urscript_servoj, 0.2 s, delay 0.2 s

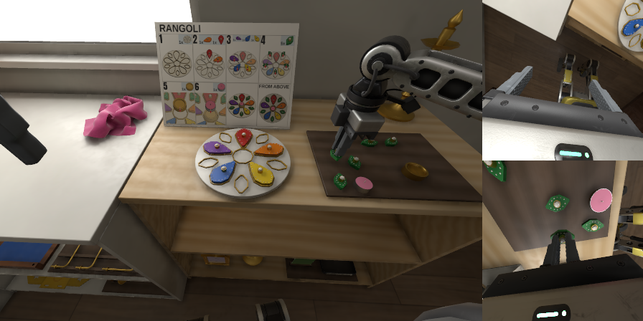R joints 77 65 -72 105 -94 97 -40, 425 -318 61, 0 0 -100, -98 18 0, 12. L joints 128 60 -85 124 -52 109 -108, 282 219 264, 0 0 -100, 0 -100 0, 110. Torso joints 329. Base. Head -10 46. Camera 119 -14 383, 68 -12 -72, -17 -98 0
servoj([1.3424, 1.1346, -1.2646, 1.8401, -1.6369, 1.6895, -0.7031]) # right
rq_move(228) # right
servoj([2.2271, 1.0391, -1.4803, 2.1557, -0.9020, 1.9021, -1.8910]) # left
rq_move(0) # left
set_torso([0.329])
set_base([0.000, 0.000, 0.0000])
set_head([-0.1737, 0.8036])

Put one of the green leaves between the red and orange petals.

servoj([1.3778, 0.9663, -1.2638, 1.7363, -1.6540, 1.7317, -0.5341]) # right
rq_move(255) # right
set_base([0.000, 0.000, -0.0001])
set_head([-0.1713, 0.8028])
